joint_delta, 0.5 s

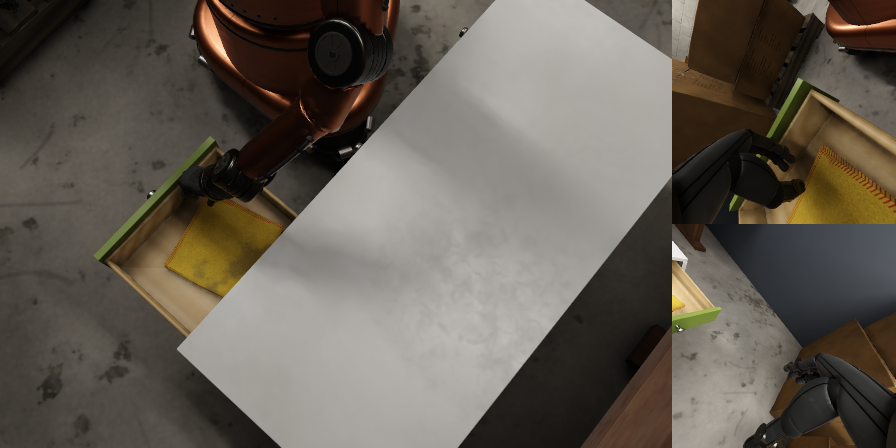R joints -9 47 -19 134 4 -37 -10, 427 -168 709, -1 0 -100, 100 0 -1, 81, tips 13 -10 103, 18 89 104, 3 90 105, -11 90 102. L joints 54 105 42 61 -52 25 -106, 481 189 423, 26 7 -96, -12 99 4, 19, tips 12 -23 105, 20 -55 105, 6 -55 105, -8 -34 55. Torso joints 14. Camera 595 685 1678, -18 -20 -96, -66 75 -3

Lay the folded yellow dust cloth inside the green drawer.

R499499500501501501500500 L248297209661422380913499t500500500i500500500m500500500r500500500
